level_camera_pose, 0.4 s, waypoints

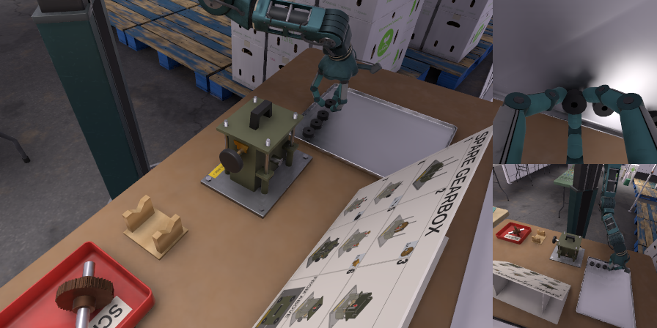R 239 542 788, 0 100 0, -69 0 -72, 24, tips 0 -20 151, 17 10 150, -17 10 151. Base. Camera 571, 1 70 71, 100 -1 0
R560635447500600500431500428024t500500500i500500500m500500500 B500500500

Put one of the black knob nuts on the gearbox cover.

R559615447500600500431500428009t500525486i473483482m528482481
